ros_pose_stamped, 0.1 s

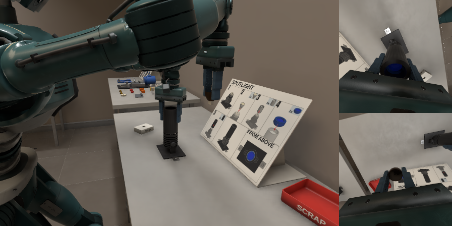R 504 -181 292, 0 0 -100, 0 100 0, 34. L 481 77 143, 0 0 -100, -73 68 0, 58. Base. Camera 209 -683 419, 32 90 -30, 94 -33 0
right_pose: {position: {x: 0.5042, y: -0.1810, z: 0.2923}, orientation: {x: 0.000, y: -1.000, z: 0.000, w: 0.000}}
right_gripper: {position: 0.0337}
left_pose: {position: {x: 0.4812, y: 0.0766, z: 0.1429}, orientation: {x: -0.398, y: 0.917, z: 0.001, w: 0.000}}
left_gripper: {position: 0.0576}
base: {forward: 0.0000, left: 0.0000, turn_left: 0.000}

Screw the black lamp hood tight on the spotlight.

right_pose: {position: {x: 0.5042, y: -0.1809, z: 0.2922}, orientation: {x: -0.001, y: -1.000, z: 0.000, w: 0.000}}
right_gripper: {position: 0.0279}
left_pose: {position: {x: 0.4808, y: 0.0777, z: 0.1411}, orientation: {x: -0.203, y: 0.979, z: 0.001, w: 0.000}}
left_gripper: {position: 0.0478}
